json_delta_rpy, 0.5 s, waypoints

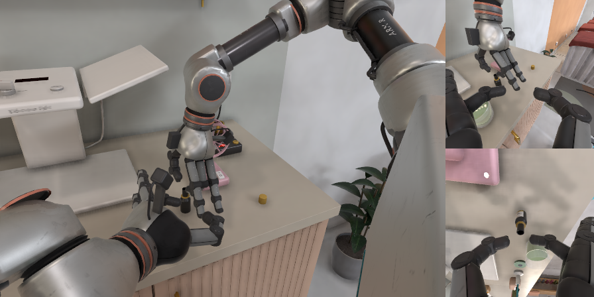R 484 -260 929, 14 16 -98, -91 41 -7, 30, tips 0 -25 129, 23 100 131, 0 22 130, -23 103 129. L 384 -151 993, 9 -95 -29, -99 -6 -11, 42, tips 0 31 129, 23 -103 129, 0 -29 131, -23 -103 129. Base. Camera 169 168 1320, 40 -77 -49, -87 -48 4

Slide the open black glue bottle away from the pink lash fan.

{"right": {"position": {"x": 0.2, "y": -0.1, "z": -25.1}, "rotation": {"roll": 0.2, "pitch": -0.1, "yaw": 0.0}, "grip": 0.24, "thumb": {"thumb_x": 0.0, "thumb_y": 0.1, "thumb_z": -0.1}, "index": {"index_x": 0.0, "index_y": 3.7, "index_z": -3.7}, "middle": {"middle_x": 0.0, "middle_y": 0.3, "middle_z": 0.1}, "ring": {"ring_x": 0.0, "ring_y": -0.5, "ring_z": -0.4}}, "left": {"position": {"x": -0.1, "y": 0.1, "z": 0.1}, "thumb": {"thumb_x": 0.0, "thumb_y": -0.1, "thumb_z": 0.1}, "index": {"index_x": 0.0, "index_y": -0.5, "index_z": -0.3}, "middle": {"middle_x": 0.0, "middle_y": -0.1, "middle_z": 0.6}, "ring": {"ring_x": 0.0, "ring_y": -0.5, "ring_z": -0.3}}}
